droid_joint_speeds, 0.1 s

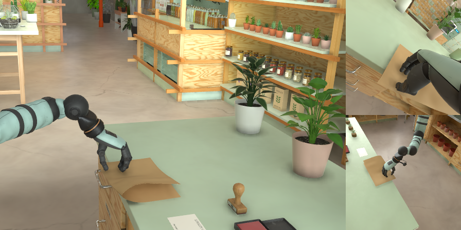R joints -46 11 89 55 -59 -13, 436 261 915, 1 0 -100, 100 2 1, 31, tips 15 23 124, 22 69 125, 5 70 125, -13 69 122, -33 70 110. Torso joints 428. Base. Camera 236 -981 1482, 29 91 -30, 96 -29 4

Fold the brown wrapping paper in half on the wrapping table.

[-0.07, -0.07, 0.02, 0.01, 0.17, 0.04, 0.71, 0.000, 0.026, -0.005, -0.003, -0.020, -0.006, 0.000, -0.011, -0.006, 0.003, -0.030, 0.000, 0.009, -0.024, 0.000, 0.000, 0.000, 0.000, 0.00]
